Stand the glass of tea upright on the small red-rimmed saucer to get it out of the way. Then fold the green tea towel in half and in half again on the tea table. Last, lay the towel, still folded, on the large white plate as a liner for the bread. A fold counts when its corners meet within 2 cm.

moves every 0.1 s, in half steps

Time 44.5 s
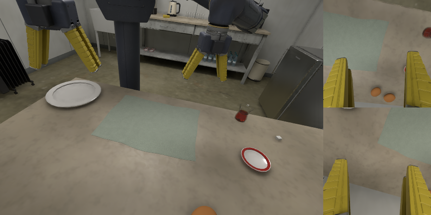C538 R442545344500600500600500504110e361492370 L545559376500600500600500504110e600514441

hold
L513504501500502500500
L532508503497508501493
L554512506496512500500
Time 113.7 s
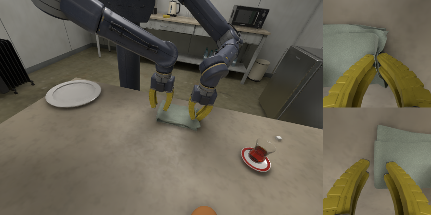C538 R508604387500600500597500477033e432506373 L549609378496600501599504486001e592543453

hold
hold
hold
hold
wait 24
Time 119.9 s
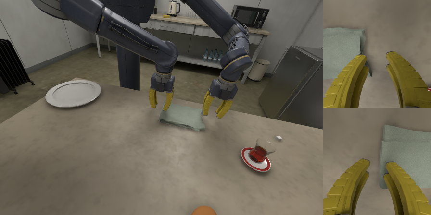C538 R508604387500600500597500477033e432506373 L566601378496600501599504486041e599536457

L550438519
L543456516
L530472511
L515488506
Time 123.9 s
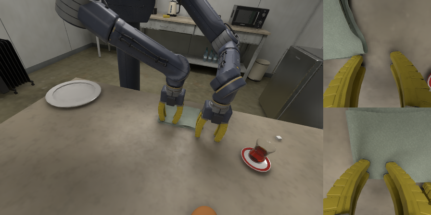C538 R519610373500600500597500477031e442511378 L557610352501600498597499477057e580541436

R497502501500500500510
R499502502500500500508
hold
hold
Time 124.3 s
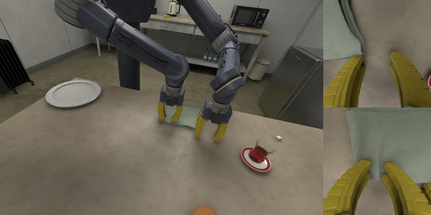C538 R518610373500600500597500477031e442511378 L557610352501600498597499477057e580541436

hold
hold
hold
hold
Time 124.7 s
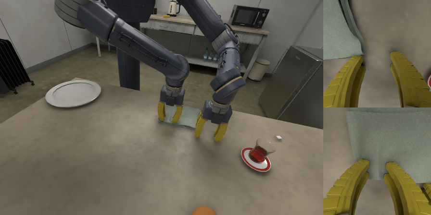C538 R518610373500600500597500477033e442511378 L557610352501600498597499477057e580541436

R500484500
R498468504 L502502501
R493466517 L502484501
R485474535 L504462502
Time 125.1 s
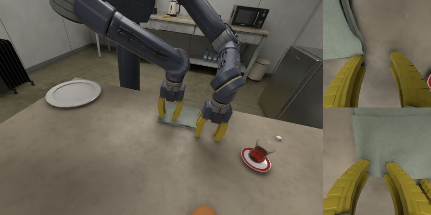C538 R517605375500600499597500477033e440507376 L557609352501600498597499477057e581541436

R480488546 L511446509
R486498533 L511464511
L507488505
L500500500
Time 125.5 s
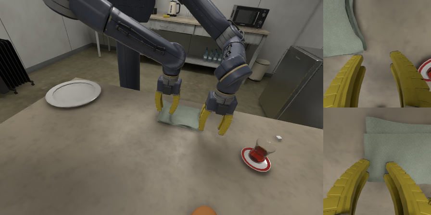C538 R515604381500600499597500477033e438505375 L559602354501600497597498477057e585537437

hold
hold
R496500509 L509492508
R490500524 L522482520
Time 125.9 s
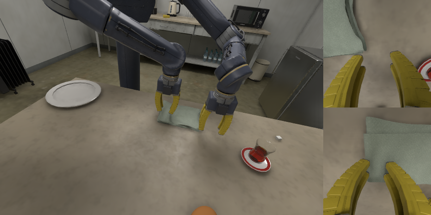C538 R515604382500600500597500477033e438505375 L559602354501600498597498477057e586537438

R487500529 L538472534
R487500525 L548464545502500501500
R493500517 L559454556504500502500
L564450560
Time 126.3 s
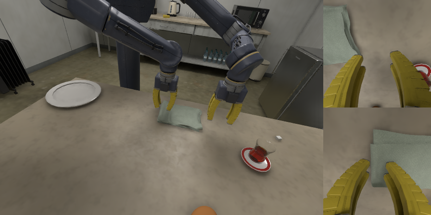C538 R512603387500600499597500477033e436505374 L570593364502600498597498477057e596532447

L562454554503500503500
L553460549
L539470536
L527480524
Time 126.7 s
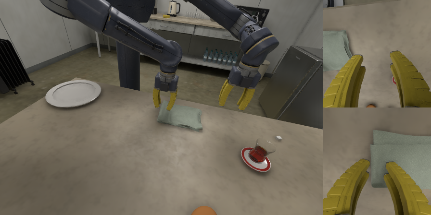C538 R512604388500600500597500477033e436505374 L581585374500600499597499477057e606525458

L514488513
hold
hold
hold
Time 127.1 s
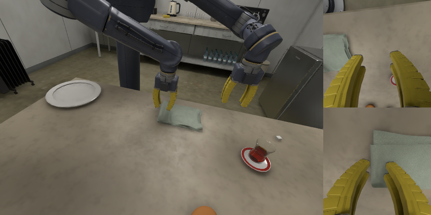C538 R512604388500600500597500477033e436505374 L583583376500600499597500477057e607523460

L494504504500512500500
L487508510500526500494
L478512517500538500500
L472514521498550499488
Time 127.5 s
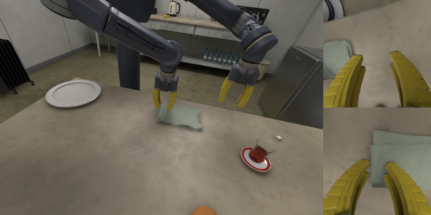C538 R512604388500600500597500477033e436505374 L580584378500600499592500460057e607524461

L470514524499558497500
L468514523498560499487e497522518
L467516525498560499500
L467518525498560499493
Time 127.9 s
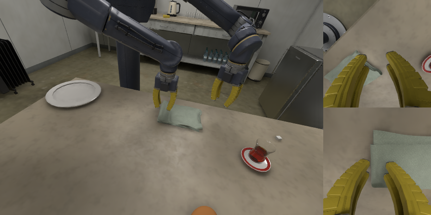C538 R512604388500600500597500477033e436505374 L574587383501600498569498428040e607529465

L468516523498560499500
L466516524498560499494
L467516525498560499500
L467518525498562499493
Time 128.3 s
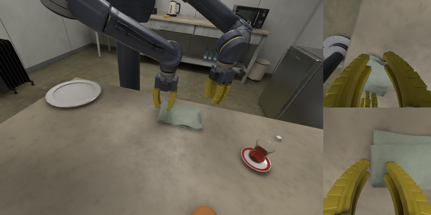C538 R512604388500600500597500477033e436505374 L566591389500600496524496403029e606532468

L469518522498562499500
L472522521498558499497e490524513
L472532521500542500500
L472542521500526500500
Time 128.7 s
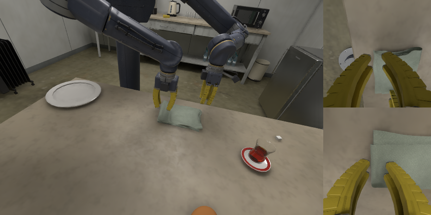C538 R512604388500600500597500477033e436505374 L560595393499600495485495401022e604537471

L478544515500512500500
L485538509
L494522504
hold
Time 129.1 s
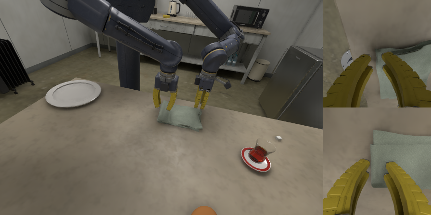C538 R512604388500600500597500477033e436505374 L556604396499600495477495403022e602541472

hold
L500510500
L500522500
L502526501
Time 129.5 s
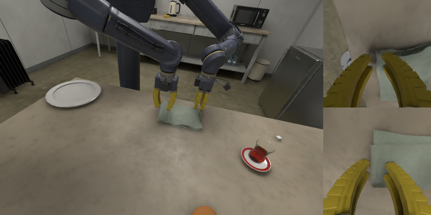C538 R512604388500600500597500477033e436505374 L556607396499600495477495403022e601542473

L503524499
L503518499
L503514499
L502508501
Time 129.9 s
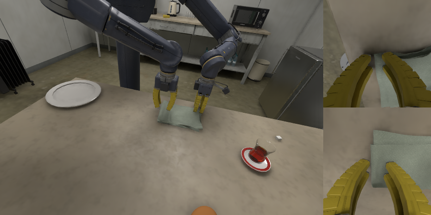C538 R512604388500600500597500477033e436505374 L557611396499600495477495403022e600544473

hold
hold
L500506500500500500478
hold
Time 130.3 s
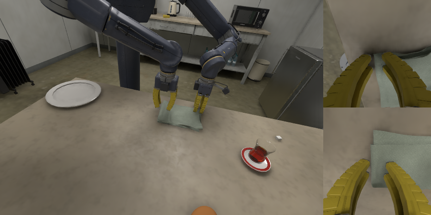C538 R512604388500600500597500477033e436505374 L557611396498600495477494403021e600544474

L501506503
L501508503
hold
L502510501
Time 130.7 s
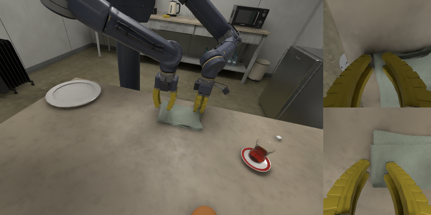C538 R512603388500600500597500477033e436505374 L556611396498600494477494403021e600544474

hold
hold
hold
hold
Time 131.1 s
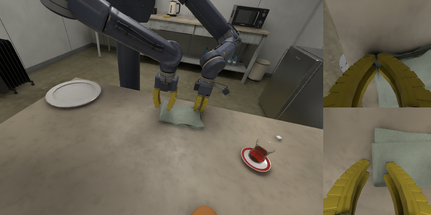C538 R512604388500600500597500477033e436505374 L557611396498600494477494403002e600544474

hold
hold
hold
hold
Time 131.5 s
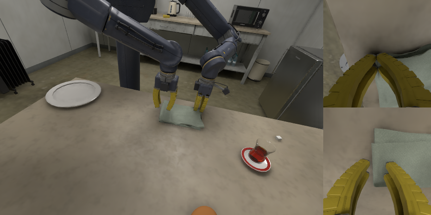C538 R512603388500600500597500477033e436505374 L557611396498600494477494403000e600544474

hold
hold
hold
hold
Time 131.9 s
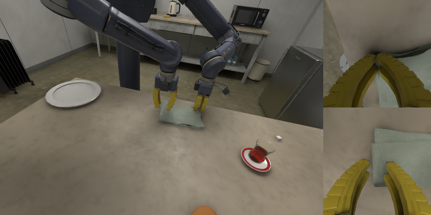C538 R512603388500600500597500477033e436505374 L557611396498600494477494403000e600544474

hold
L499500502
L499494502
L500492500
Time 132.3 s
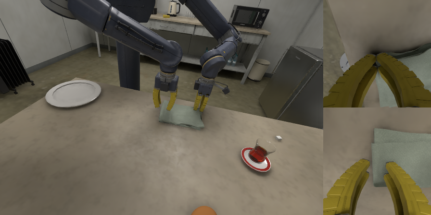C538 R512604388500600500597500477033e436505374 L557610396498600495477494403000e601544474

L500492500501500498534
L502494501
hold
hold
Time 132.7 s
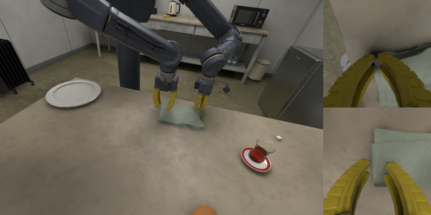C538 R512604388500600500597500477033e436505374 L557609396499600495477495403012e601543473

hold
hold
hold
hold
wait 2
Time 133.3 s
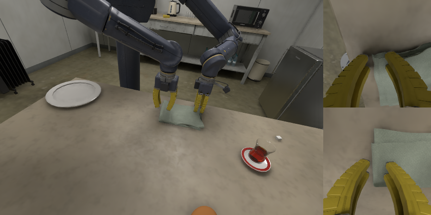C538 R512604388500600500597500477033e436505374 L557609396499600495477495403035e601543473

L500478500
L503454499500500500503
L519442491
L540440482502500501509e519466491
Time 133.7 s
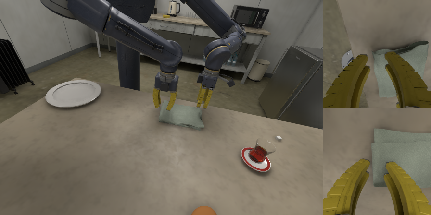C538 R512604388500600500597500477033e436505374 L560599395499600495477495403035e604538472

L564440473504500500500e518462488
L580448466507500499508
L581456467
L568462473504500500500
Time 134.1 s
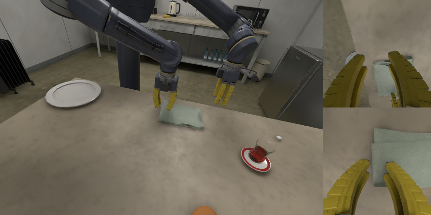C538 R512604388500600500597500477033e436505374 L576588388500600499477498403049e608530470

L548472479
L532482485
L518492494501500498500
hold
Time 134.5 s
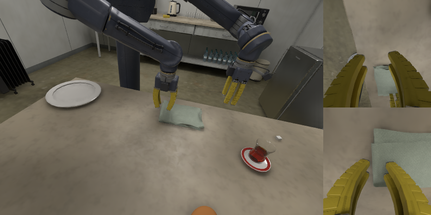C538 R512604388500600500597500477033e436505374 L582585386500600500477500403049e609527468

hold
hold
R501512503500496500500
R500522504500492500500
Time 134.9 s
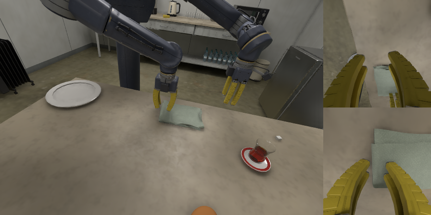C538 R512604388500600500598500478033e437506374 L582585386500600500477500403049e609527468

R502528505500494500500
R501526503500496500500
R501522503
R500516500
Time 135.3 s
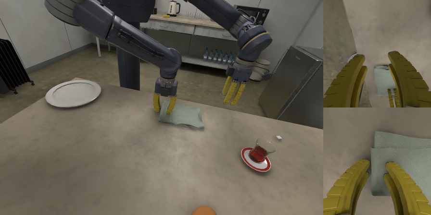C538 R512610389500600500598500482033e438509376 L582585386500600500477500403049e609527468

R500510500
hold
R497506501 L500500500
hold
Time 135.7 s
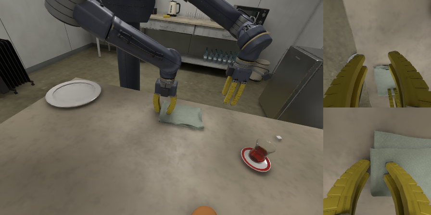C538 R513611388501600500598499482032e438510376 L582585386500600500477500403049e609527468

R497506501501500503490
R498506499501500503467
hold
hold
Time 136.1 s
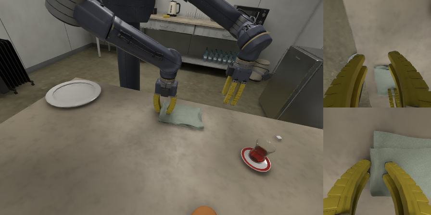C538 R513610388500600500598500482028e438510376 L582585386500600500477500403049e609527468

R497508501
hold
R499506502
hold
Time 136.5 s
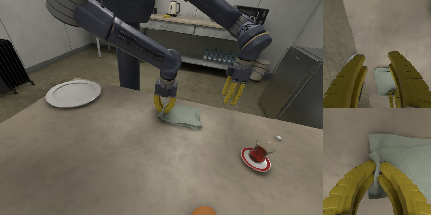C538 R512611389500600500598500482002e438510376 L582585386500600500477500403049e609527468

hold
hold
hold
hold
R493484501
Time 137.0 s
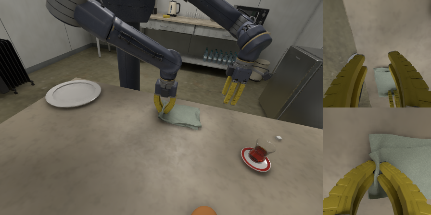C538 R512611389499600500598501482002e438510376 L582585386500600500477500403049e609527468

R486460503
R480436502
R475418502
R471410503
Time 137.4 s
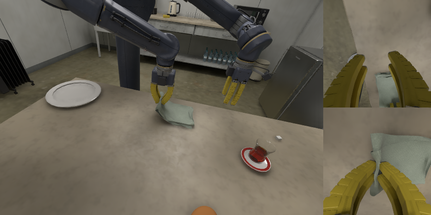C538 R507596389500600499598500482002e433500372 L582585386500600500477500403049e609527468

R464408502
R453412504502502501500
R437420506504504502500e433446478
R421432508506506502500
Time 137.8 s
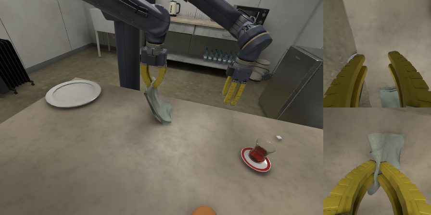C538 R496577390500600500598500480002e422486367 L582585386500600500477500403049e609527468

R409442509506510502500
R404450511506510501500
R400454510506510501500
R398462509507510503500
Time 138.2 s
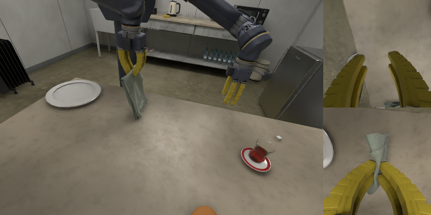C538 R477567392501600503596500474002e400477364 L582585386500600500477500403049e609527468

R396470510507510503500
R395476512506510502500
R395484512506510502500
R396492510505508504500
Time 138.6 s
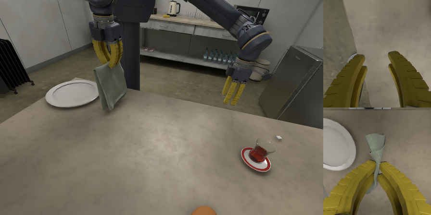C538 R452562395500600507594502466002e377473366 L582585386500600500477500403049e609527468

R396498510505508504500
R404500511504506502500
R418500509504506502500
R441500505
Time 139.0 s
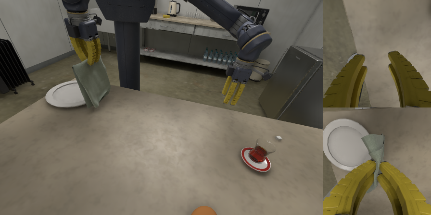C538 R432561397500600510592504461002e355472372 L582585386500600500477500403049e609527468

R462500503501502503500
R480500500
hold
R500502500
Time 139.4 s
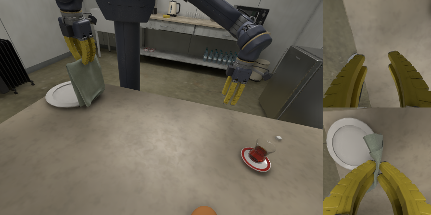C538 R428561397499599510592504461002e350472375 L582585386500600500477500403049e609527468

hold
hold
hold
hold
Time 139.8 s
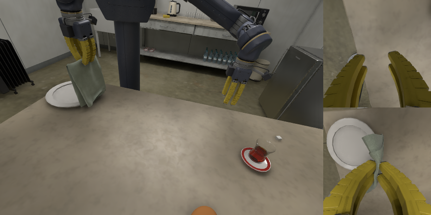C538 R428561397499599510592505461002e350472375 L582585386500600500477500403049e609527468

hold
hold
hold
hold
hold
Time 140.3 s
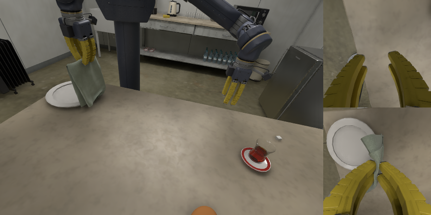C538 R428561397499599510592505461002e350472375 L582585386500600500477500403049e609527468

hold
hold
hold
hold
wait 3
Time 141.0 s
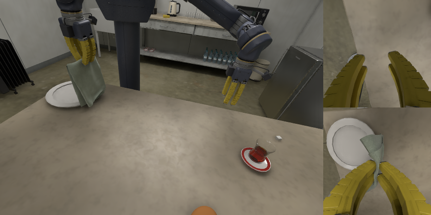C538 R428561397499599510592505461002e350472375 L582585386500600500477500403049e609527468

hold
hold
hold
hold
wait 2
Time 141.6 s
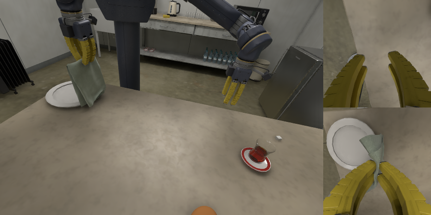C538 R428561397499599510592505461002e350472375 L582585386500600500477500403049e609527468

hold
hold
hold
hold
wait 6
